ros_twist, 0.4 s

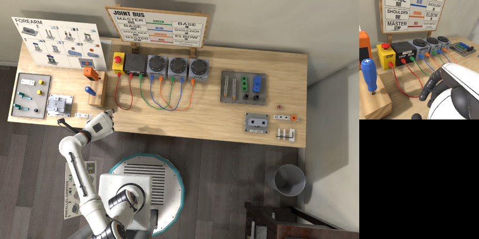R 493 154 924, 29 23 -93, 56 -83 -3, 17, tips 24 39 154, 24 94 156, 9 62 105, -14 57 94, -31 55 85. Base. Camera 322 -262 2205, 14 1 -99, 5 -100 0

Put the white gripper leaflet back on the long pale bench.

twist: {linear: {x: -0.114, y: 0.267, z: -0.011}, angular: {x: -0.10, y: 0.19, z: 0.91}}
gripper: {position: 0.017}
thumb: {thumb_x: 0.000, thumb_y: 0.000, thumb_z: 0.000}
index: {index_x: 0.000, index_y: 0.000, index_z: 0.000}
middle: {middle_x: 0.000, middle_y: 0.000, middle_z: 0.000}
ring: {ring_x: 0.000, ring_y: 0.000, ring_z: 0.000}
little: {little_x: 0.000, little_y: 0.000, little_z: 0.000}
cmd_vel: {linear: {x: 0.000, y: 0.000}, angular: {z: 0.000}}
